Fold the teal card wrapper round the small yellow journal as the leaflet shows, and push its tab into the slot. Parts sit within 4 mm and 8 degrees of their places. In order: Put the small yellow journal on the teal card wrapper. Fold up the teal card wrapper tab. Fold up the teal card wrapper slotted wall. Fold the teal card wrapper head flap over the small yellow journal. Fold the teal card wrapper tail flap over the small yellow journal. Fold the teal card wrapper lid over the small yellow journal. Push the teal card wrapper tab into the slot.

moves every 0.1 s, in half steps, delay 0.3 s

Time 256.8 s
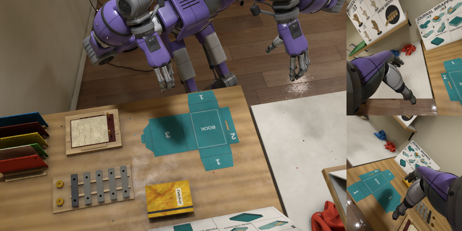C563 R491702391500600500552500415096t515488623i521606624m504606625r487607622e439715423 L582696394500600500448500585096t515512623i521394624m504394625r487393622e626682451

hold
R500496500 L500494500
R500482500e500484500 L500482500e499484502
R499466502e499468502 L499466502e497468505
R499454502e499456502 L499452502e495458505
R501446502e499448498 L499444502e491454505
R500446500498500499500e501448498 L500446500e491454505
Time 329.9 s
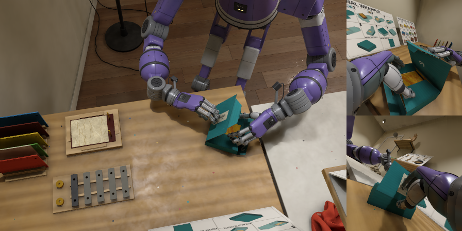C563 R535757380570560460552420470049t515514625i521578625m504579625r487579622e483751476 L558759372432570523546515588081t517501625i521405625m504404625r489402621e645751439

hold
R499502498500500500500
hold
Ri500498500
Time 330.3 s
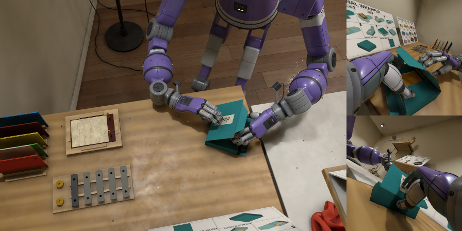C563 R537760380572556459549417472050t515514625i521580626m504579625r487579622e487752476 L558759372432570523546515588081t517501625i521405625m504404625r489402621e645751439

hold
L501502502499498498500
L503496503499494498500
Ri500498499 L501490502
L500488500
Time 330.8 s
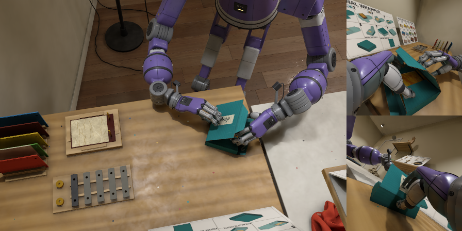C563 R537760380572556459549417472050t515514625i521580626m504579625r487579622e487752476 L558759372432570523545515588081t517501625i521405625m504404625r489402621e645751440

L499490498t499502500i500499500
Ri500498500
hold
hold
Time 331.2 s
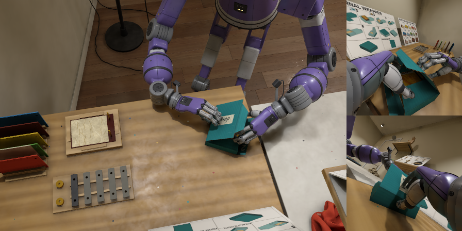C563 R537760379572556459549417472050t515514625i521579625m504579625r487579622e487752476 L558757373432570521543515589082t515502625i521405625m504404625r487403621e645751440

L525500491t500503500i500496500m500496500r500497500
L551498482t500508498i500494500m500490500r500493500
Ri500499501 L563496479t500513495i500487496m500486497r500487498
R502500499501500502500 L559496480501500498500t500515494i500486494m500485495r500485495
R504500499505500509500 L541504485501494487500r500489495
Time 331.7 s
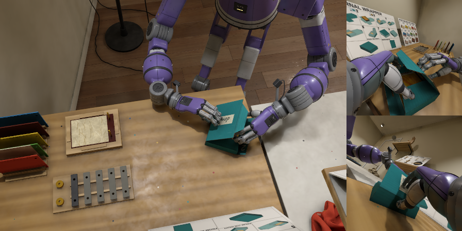C563 R537760380572556459549417472049t515514625i521579625m504579625r487579622e487752476 L563757371432570521543515589091t515506624i521400625m504400625r487400621e648749440

R505500497509500518500 L526514489502486475500t500506497
R505500497512500522500 L518518491501484467500
R505500497514500521500 L516516490501482467500
R507500496514500521500 L514518490500484469500
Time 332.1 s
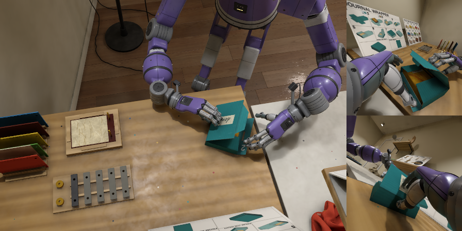C563 R537760379569560460552420470049t515514625i521578626m504579625r487579622e484751475 L572757368436574520541512590096t515520619i521387620m504386621r487386617e654745439

R509500494512500522500 L513524494500486471500
R507500494511500520500i500500499 L508532498499490480500
R507500494511500518500i500501499e478472479 L500542500499494488500
R505500497507500512500 L498532501
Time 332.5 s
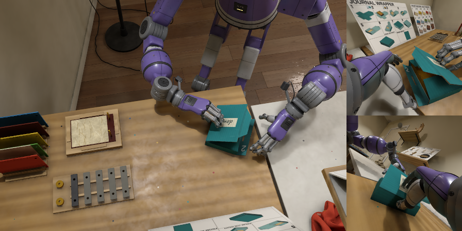C563 R538760379559574467564432463049t515514625i521578626m504579625r487579622e479746472 L576762366453587514532502595096t515521618i521386619m504385620r487385616e654743436

Ri500502500 L498514501
R502502499501500502500
hold
hold
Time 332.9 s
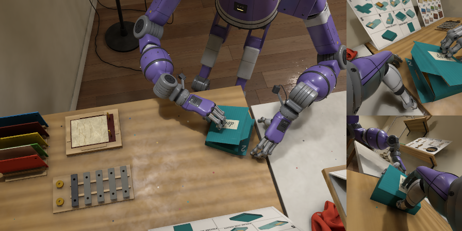C563 R539760378550582472571442459049t515514625i521578625m504579625r487579622e476742469 L577768365459591512528500596096t515521618i521386619m504385620r487385616e653745437

Ri500502501
L499500498499500498500
R502500499500502500500 L497502497498500492500
R503500497500504500500 L494504493496502486500
R503502497 L489502497
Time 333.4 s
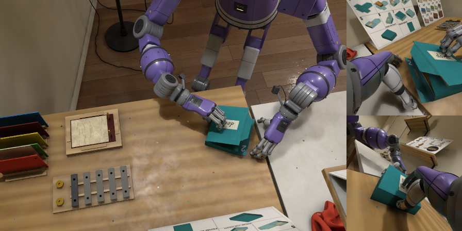C563 R539760378550582472571443459050t515514625i521580626m504579625r487579622e476742469 L577769365460591512528500596096t515521618i521386619m504385620r487385616e652745437

L486498502500500500500
L486496504502500508500
L488494503503500512500
Ri500499500 L487496506
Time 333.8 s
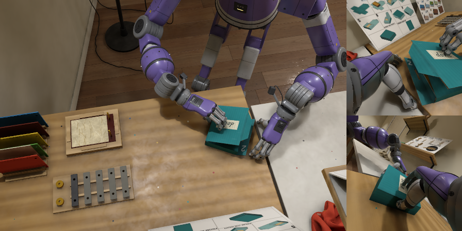C563 R540760378549582471570442458050t515514625i521580626m504579625r487579622e476742469 L575769365465593511529500596096t515521618i521386619m504385620r487385616e650745434

L485500506
L483498507
Ri500499499 L483496507
L481496505
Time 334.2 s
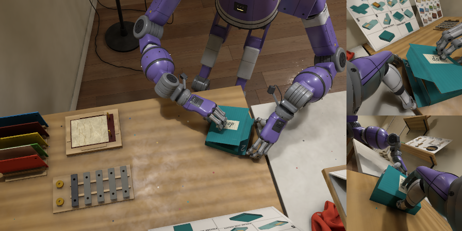C563 R540761378549582471570442458050t515514625i521580626m504579625r487579622e476742469 L572768366460591512529500596096t514521618i521386619m504385620r487385616e649746435

L479498506t501500500
L481500507i501500499
L485500506t502499500
Rm501501500 L489500505t503499500
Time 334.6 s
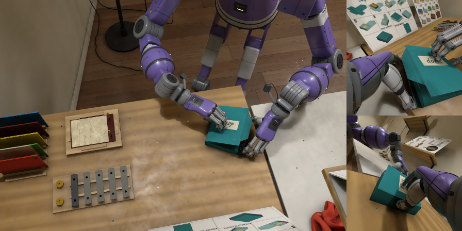C563 R540761378549582471570442458050t515514625i521579625m504579625r487579622e476742469 L569767367460591512529500596096t514521618i521386619m504385620r487385616e647748434

R500500500502500501500 L490500503
R504502499507500511500t500501500i500500501 L494500502
R507504496511500520500 L498500501501500502500t504500500i501500501
R509504495514500523500
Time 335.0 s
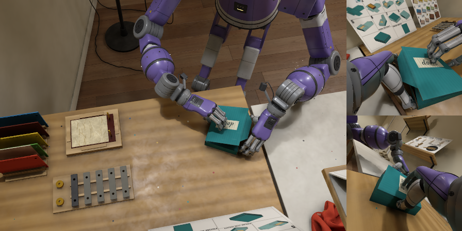C563 R539761378549582471570443458050t515514625i521579625m504579625r487579622e476742469 L566767368460591512529500596096t514521618i520385618m504385620r487385616e645748434

R509504495514500523500 L498500501t505501500i502501501
R505504497512500522500 Lt506501501
R503502497511500518500t501502499
R501502498508500514500m499500500
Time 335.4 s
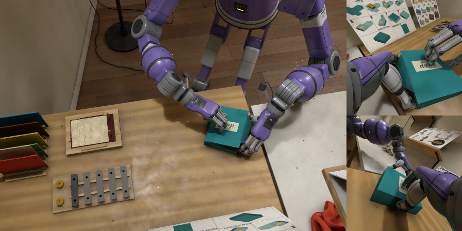C563 R540761377538590478577457454051t515514625i521578626m505579625r487579622e474737463 L566767368460591512529500596096t514520618i521385619m504385620r487385616e645748434

R502504499505500509500t501503500 Lt503500500
R502502499503500505500
Rt501504500 Lt501499500
R502500499500500500500
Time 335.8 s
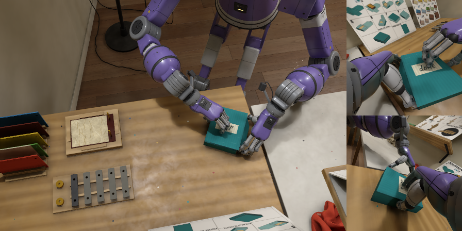C563 R540762377526595484582470451051t515513624i521579626m504579625r487579622e474734459 L565767368460591512529500596096t517522618i522386619m504385620r487385616e645749434

Lt501499500
Rm500500501 L502500501t501502499i500497498m500497498r500497498
Rt502504500 L523500508t503505498i500495497m500496497r500496498
L546498517500498500500t500506498i500495497
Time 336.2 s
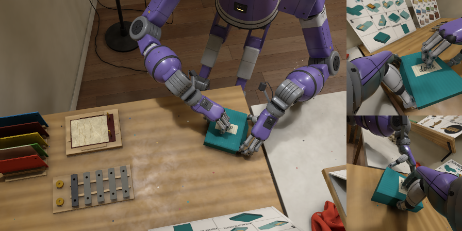C563 R540762377525596485582471451051t514513624i521579626m504579625r487579622e474733459 L565767368460591512529500596096t516521618i521386619m504385620r487385616e645749434

Rt502505500 L549496537t496503498
R500502500 L537496554t496500499i499500500
L526500567e534496559
Rt501503500 L518502566t501499500e524498558
